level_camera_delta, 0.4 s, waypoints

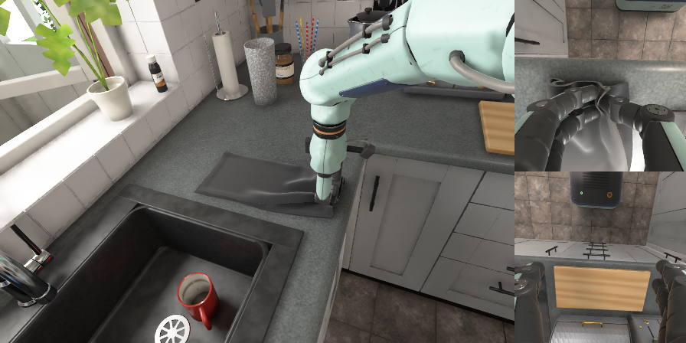R 698 190 350, 0 100 0, -91 0 41, 152, tips 0 -92 177, 15 90 178, -15 90 178. L 94 502 453, 0 100 1, -33 1 -95, 0, tips 0 10 174, 15 -11 176, -15 -11 176. Camera 1449, -9 67 74, 99 13 0

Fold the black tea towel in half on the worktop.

R500500500 L500476501t500487494i500511496m500511496
